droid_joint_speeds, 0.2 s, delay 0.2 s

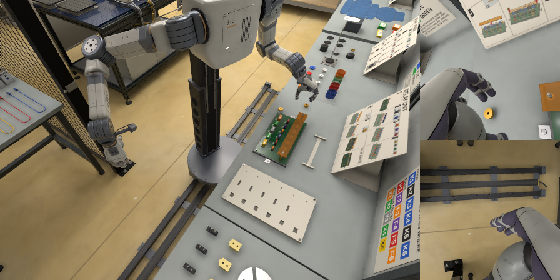R joints 107 134 -129 102 71 -75 -4, 62 -582 102, -66 24 -71, 67 -24 -71, 96, tips 15 -12 123, 21 106 124, 4 106 125, -13 107 122, -28 104 102. L joints -21 27 -8 136 -12 -96 65, 340 315 112, -3 -1 -100, -67 -74 2, 56, tips 15 -11 124, 24 -82 125, 6 -82 125, -10 -40 66, -22 -39 59. Torso joints 820. Base. Camera 786 -627 910, -51 37 -78, 60 80 -2

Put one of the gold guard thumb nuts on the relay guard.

[0.00, 0.00, 0.00, 0.01, 0.00, 0.00, 0.01, 0.00, 0.000, 0.000, 0.000, 0.000, 0.000, 0.000, 0.000, 0.000, 0.000, 0.000, 0.000, 0.000, 0.000, 0.000, 0.000, -0.31, 0.11, 0.34, -0.24, 0.14, 0.50, 0.09, 0.57, 0.000, -0.012, 0.000, 0.000, 0.019, 0.000, 0.000, 0.018, 0.000, 0.000, 0.000, 0.000, 0.000, 0.000, 0.000, 0.000, 0.000, 0.000, 0.00]
